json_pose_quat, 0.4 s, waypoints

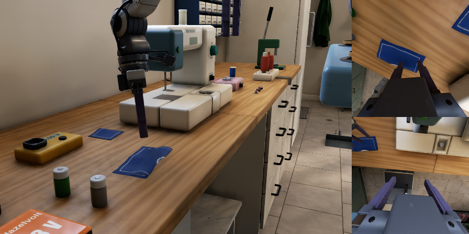R 605 -177 272, 0 0 -100, 0 -100 0, 80. L 730 82 55, -18 11 -98, 53 -82 -19, 40. Camera 357 694 285, 41 -87 -27, -90 -43 -1
{"right": {"position": [0.605, -0.177, 0.272], "rotation": [0.000, 1.000, 0.000, 0.000], "gripper": 0.080}, "left": {"position": [0.730, 0.082, 0.055], "rotation": [0.081, -0.952, -0.286, 0.070], "gripper": 0.040}}

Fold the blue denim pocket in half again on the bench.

{"left": {"position": [0.718, 0.059, 0.033], "rotation": [0.033, -0.998, -0.054, 0.004]}}
